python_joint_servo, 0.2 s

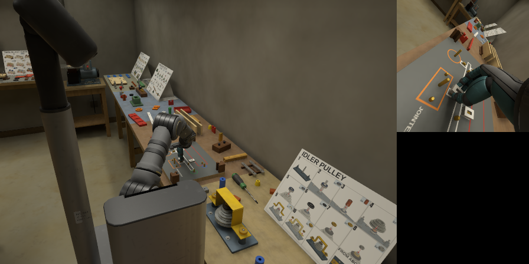R joints 42 49 4 77 37 25 -62, 551 -314 49, 2 -2 -100, 99 -15 2, 13, tips 15 23 105, 18 49 106, 4 49 104. Torso joints 582. Base. Camera -594 107 765, 83 -37 -42, -40 -91 2
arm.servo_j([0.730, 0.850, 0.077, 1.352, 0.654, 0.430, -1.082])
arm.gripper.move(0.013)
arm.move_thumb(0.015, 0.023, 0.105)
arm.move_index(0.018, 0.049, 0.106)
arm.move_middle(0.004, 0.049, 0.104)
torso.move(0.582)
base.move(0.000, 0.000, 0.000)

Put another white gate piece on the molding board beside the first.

arm.servo_j([0.711, 0.841, 0.061, 1.373, 0.662, 0.389, -1.048])
arm.gripper.move(0.000)
arm.move_thumb(0.016, 0.032, 0.102)
arm.move_index(0.017, 0.041, 0.103)
arm.move_middle(0.004, 0.048, 0.104)
